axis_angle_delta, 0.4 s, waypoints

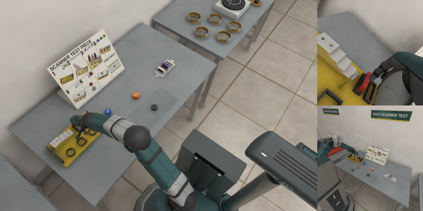R 73 -649 86, 0 0 -100, -1 -100 0, 44, tips 15 6 124, 15 87 126, 6 44 74. Base. Camera 324 12 1301, -44 -30 -85, -61 79 5

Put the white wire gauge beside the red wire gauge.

position: 0.5 5.7 -0.2; rotation: 0.40 0.09 0.91 0.4; gripper: 4.3; thumb: 0.0 0.0 0.0; index: 0.0 0.1 0.0; middle: 0.0 0.0 0.0
base: 0.0 0.0 0.0
